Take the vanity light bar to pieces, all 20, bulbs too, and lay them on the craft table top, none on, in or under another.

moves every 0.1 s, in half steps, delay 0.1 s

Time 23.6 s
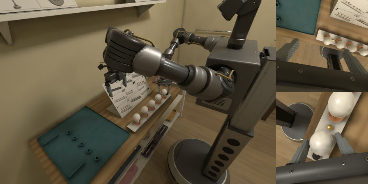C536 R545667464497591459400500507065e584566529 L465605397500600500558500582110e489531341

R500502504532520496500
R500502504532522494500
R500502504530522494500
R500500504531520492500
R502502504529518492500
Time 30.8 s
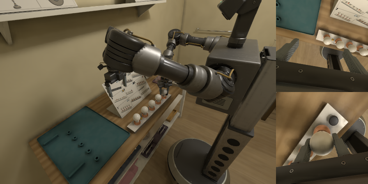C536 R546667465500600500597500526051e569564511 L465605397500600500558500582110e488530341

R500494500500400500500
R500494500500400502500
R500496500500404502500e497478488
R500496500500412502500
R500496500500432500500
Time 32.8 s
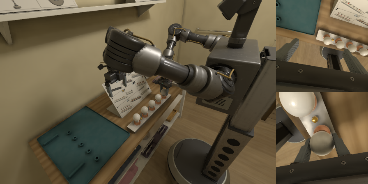C536 R545666465500600500432500573051e567554504 L465605397500600500558500582110e489530341

R500496502500404502500
R498498500500404500500
R498498498502404500500e498498496
R498498498500404500500
R498498500500406502500
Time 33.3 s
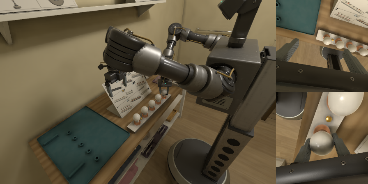C536 R545666465500600500400500498051e566553504 L465605397500600500558500582110e488530341

R498498500500408502500
R498498500500414502500
R500496500500434500500
R500496500500456500500
R500498500500478500500
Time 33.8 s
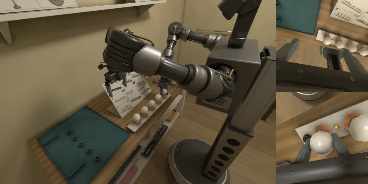C536 R545666466500600500428500431051e566551502 L465605397500600500558500582110e488530341

hold
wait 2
R502498500
hold
R500496498
R500496498
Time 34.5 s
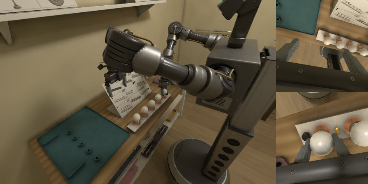C536 R545666466500600500435500424051e566551502 L465605397500600500558500582110e488530341

R500496498
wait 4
R500502500
R502504500
hold
hold
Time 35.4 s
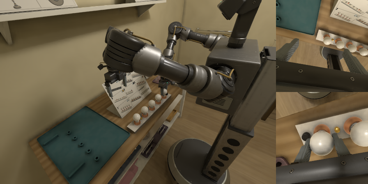C536 R545666465500600500435500424051e566551502 L465605397500600500558500582110e488530341

R500500500500498500500
hold
hold
R500500500500500500514
R500500500500500500512
hold
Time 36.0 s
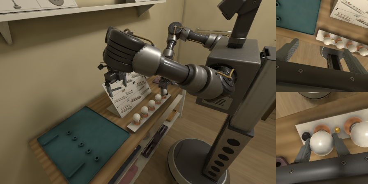C536 R545666465500600500435500424051e566551502 L465605397500600500558500582110e488530341

hold
hold
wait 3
R502500500500516500500
R502500500500534500500
R502500500498560500500
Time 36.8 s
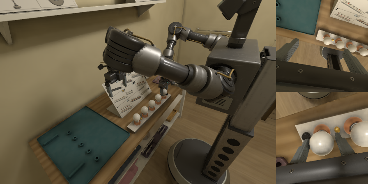C536 R545666465500600500433500426063e566551502 L465605397500600500558500582110e488530341

R500498502500582500500
R500500502500598500500
R500500500500606500500
R500500500500606500500
R498500498500606500500e503514508
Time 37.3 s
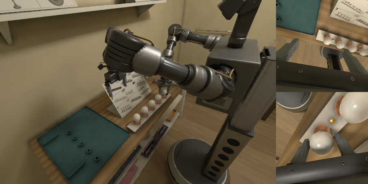C536 R545666466500600500401500489063e567555506 L465605397500600500558500582110e488530341

R498500498500608500500
R500498498500608500500
R502498500500606500500
R502502500500606500500e501516508
R500502500500606500500
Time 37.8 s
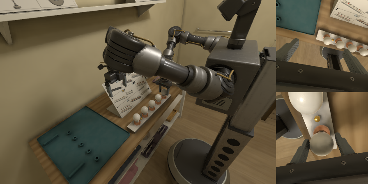C536 R545666465500600500433500574063e568560509 L465605397500600500558500582110e489531341

R500500500502608500500
R502500500500608500500
R502500500500608500500
R502500502500608500500e501514508
R500500500500606500500 Le500498500
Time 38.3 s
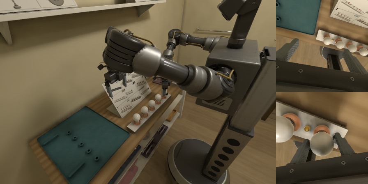C536 R545666465500600500521500598063e569565512 L465605397500600500558500582110e489531341

R498500500500608500500
R500504498500608500500
R500496500500608500500e502510504
R502500500500610500500
R500500500500608500500
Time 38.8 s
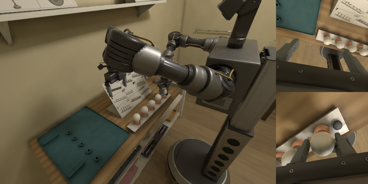C536 R545666465500600500591500540063e570569513 L465605397500600500558500582110e489530341

R500500500500608500500
R500498500500606500500e502512502
R500498500500606500500e498494498 Le502504500
R500500498500606500500e496486494
R502502498500606500500
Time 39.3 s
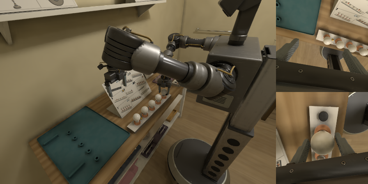C536 R545666466499600500586501449063e570571514 L465605397500600500558500582110e488529341

R500496500500604500500
R502500500498596500500
R502502500498576500500e502510504
R500500500500550500500 Le500498500
R500500500500526500500
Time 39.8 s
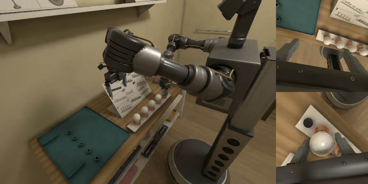C536 R546666465500600500519500402063e571573515 L465605397500600500558500582110e488530341

R502504498
hold
hold
hold
R500500500500500500496
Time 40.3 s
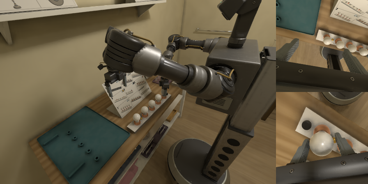C536 R545666465500600500508500400063e571574515 L465605397500600500558500582110e489530341

hold
R500500500500500500496
hold
R500500500500500500496
hold
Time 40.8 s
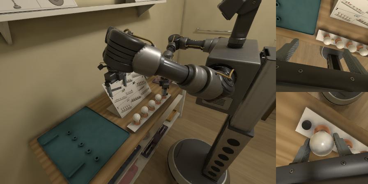C536 R545666465500600500508500400055e571574515 L465605397500600500558500582110e489531341

R500498500500500500496
hold
R502500500500500500496
hold
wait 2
R500500500500486500500
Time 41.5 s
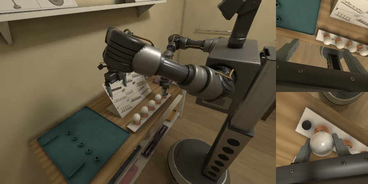C536 R545666465500600500508500400051e571574515 L465605397500600500558500582110e489531341

R500498500500470500500
R500498500500444500500e496484496
R500498500500424500500 Le500500500
R500498500502410500500
R500498500502402500500e496482494
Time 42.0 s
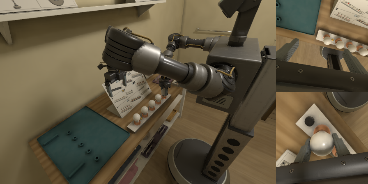C536 R545666465500600499542500409051e570572515 L465604397500600500558500582110e488529341

R498496502500400500500
R500498502500402500500
R500496502502402502500
R500496502502400502500e495476492
R500496500500400500500
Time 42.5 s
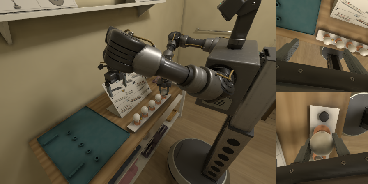C536 R546666465500600500596500472051e570569513 L465605397500600500558500582110e489531341

R500496500500402500500
R500498500500404502500
R500496500500410502500
R500496498500432502500e497482492
R500498498500456500500
